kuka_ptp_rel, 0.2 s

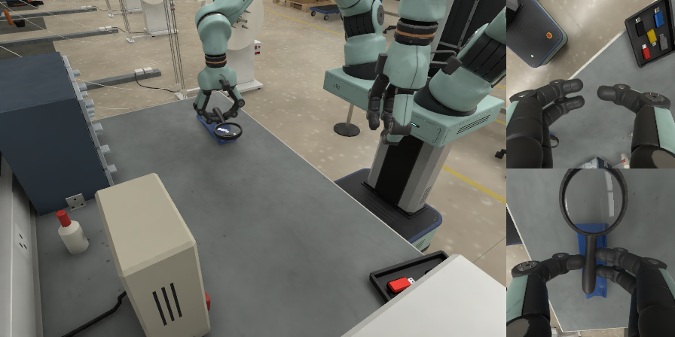R joints -20 51 -24 81 -17 61 -1, 682 -181 52, 0 1 -100, 98 -19 0, 14, tips 0 -20 158, 15 16 159, -15 19 159. L joints 22 20 28 101 -54 78 -130, 550 300 213, 0 0 -100, 61 79 0, 20, tips 0 22 159, 15 -21 161, -15 -21 160. Torso joints 468. Camera 1046 613 532, -41 -67 -61, -85 52 1

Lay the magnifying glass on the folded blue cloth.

R: PTP_REL {A1 3.42, A2 -0.94, A3 1.46, A4 0.06, A5 -1.16, A6 -0.12, A7 -6.68}
R: GRIP(0.1)
L: GRIP(20.3)
